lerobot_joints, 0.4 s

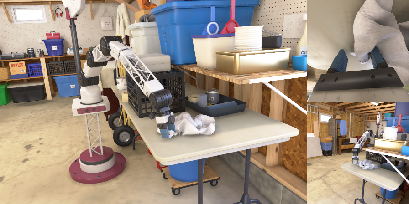R joints 74 56 9 55 6 49 -27, 377 -1153 763, 13 -16 -98, 77 64 0, 61. Camera -3 -2274 1270, 25 93 -27, 96 -28 -6
{"j1.pos": 73.5, "j2.pos": 55.8, "j3.pos": 8.7, "j4.pos": 55.3, "j5.pos": 6.3, "j6.pos": 49.5, "j7.pos": -27.2, "grip.pos": 65}

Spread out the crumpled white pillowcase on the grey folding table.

{"j1.pos": 73.6, "j2.pos": 56.1, "j3.pos": 8.8, "j4.pos": 55.2, "j5.pos": 6.6, "j6.pos": 49.2, "j7.pos": -27.4, "grip.pos": 50}
